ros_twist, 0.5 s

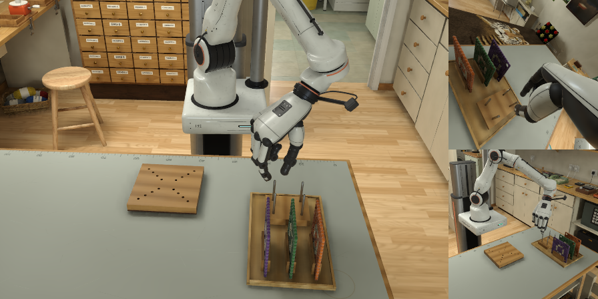R 594 164 120, 0 0 -100, 45 -89 0, 14, tips 22 41 176, 22 91 178, 9 62 106, -14 57 94, -31 55 85. Base. Camera 1461 36 772, -83 0 -56, 0 100 1

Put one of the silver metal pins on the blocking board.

twist: {linear: {x: -0.003, y: -0.002, z: -0.016}, angular: {x: 0.00, y: 0.00, z: 0.00}}
gripper: {position: 0.007}
thumb: {thumb_x: 0.000, thumb_y: 0.013, thumb_z: -0.002}
index: {index_x: 0.003, index_y: -0.013, index_z: -0.002}
middle: {middle_x: 0.001, middle_y: 0.000, middle_z: -0.004}
ring: {ring_x: 0.000, ring_y: 0.000, ring_z: -0.004}
little: {little_x: 0.000, little_y: 0.000, little_z: -0.004}
cmd_vel: {linear: {x: 0.000, y: 0.000}, angular: {z: 0.000}}
